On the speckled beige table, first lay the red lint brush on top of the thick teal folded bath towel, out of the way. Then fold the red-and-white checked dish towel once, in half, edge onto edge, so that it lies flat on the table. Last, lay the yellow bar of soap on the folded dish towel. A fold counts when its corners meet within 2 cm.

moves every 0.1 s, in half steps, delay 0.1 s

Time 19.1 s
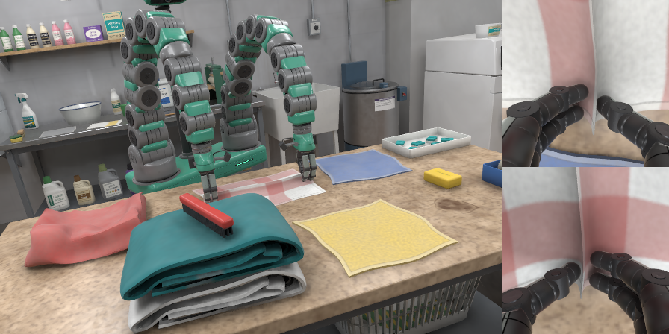C519 R454615519500600498525498403007t500487646i512513647m488511647e437491549 L531615539501600498474502597008t500519646i512496647m488491647e517501584

Rm500495500 Lt500490497i500506497m500509497
Rt500501499i500495500m500499499 Lt500482493i500512493m500515494
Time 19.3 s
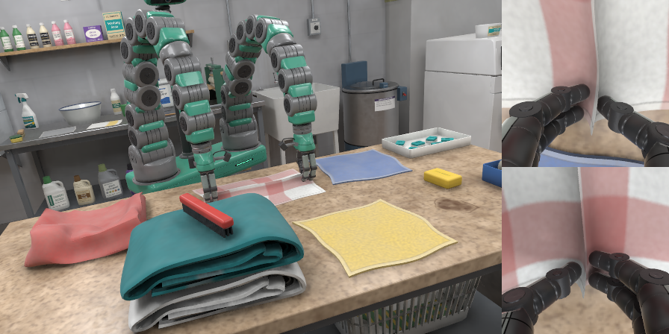C519 R454615519500600498525498403005t500488647i512510647m488510647e437491549 L531615539501600498474502597008t500519646i512496647m488492647e518501584

Ri500495500 Lt500477489i500517490m500518491
Ri500494500
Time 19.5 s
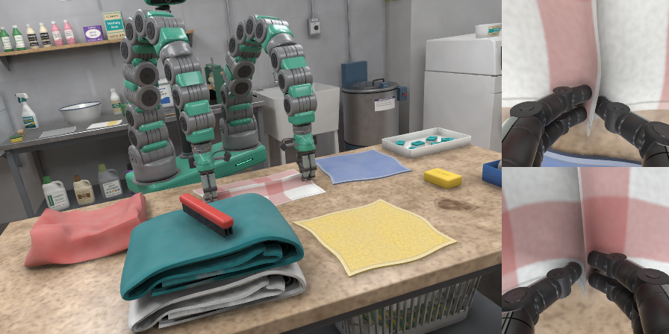C519 R454615519500600498525498403004t500488646i512508647m488509647e437491549 L531615539500600499474501597000t500514644i512498645m488497645e518501583

Rt500506498i500497499m500496499 Li500515492
Rt500515494i500492496m500490496
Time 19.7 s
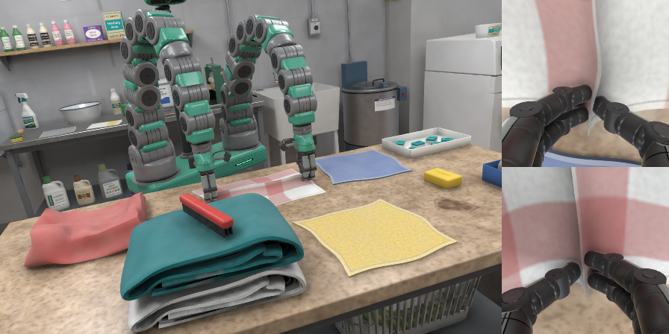C519 R454615519500600498525498403003t500488646i512506647m488509646e437491549 L531615539500600499474501597000t500514644i512498645m488497645e518501583

Rt500523489i500487493m500484493
Rt500524487i500484492m500483492
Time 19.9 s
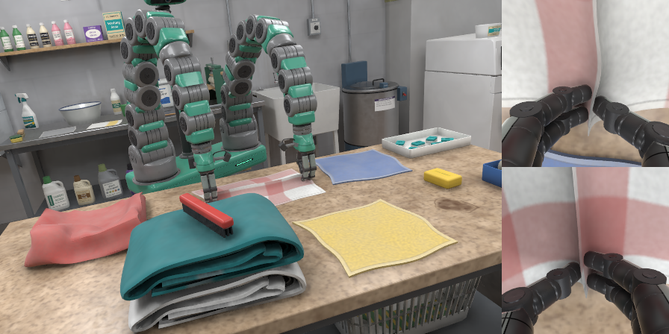C519 R454615519500600498525498403000t500489646i512506646m488507646e437491549 L531615539500600499474501597000t500514644i512498645m488497645e518501584

hold
hold
R498478507 L498476510
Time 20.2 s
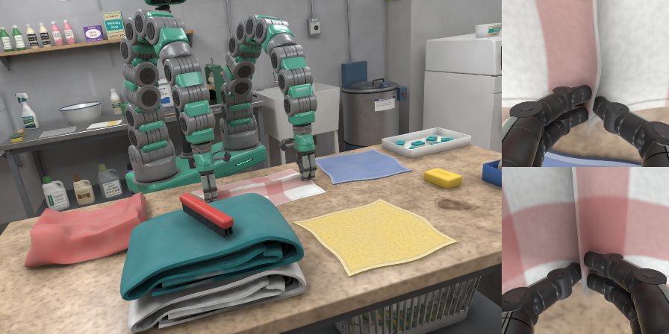C519 R454615519500600499525499403000t500490645i512506646m488507646e437491548 L531615539500600499474501597000t500514644i512498645m488497645e518501584

R494448518 L497446521
R493430524 L495430525
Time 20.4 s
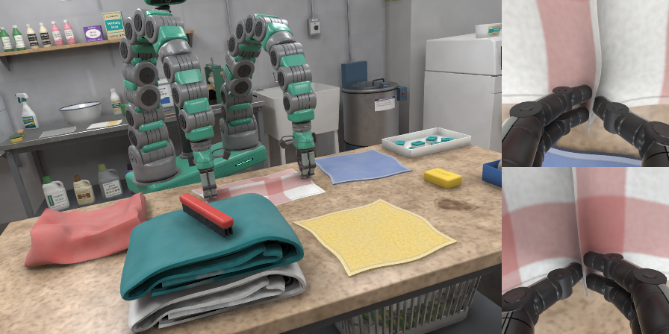C519 R453610521500600498525498403000t500490645i512506646m488506646e434488553 L531610541500600499474501597000t500514644i512498645m488497645e517497587

R493424524 L495424525e492454550
R492422525 L495420525
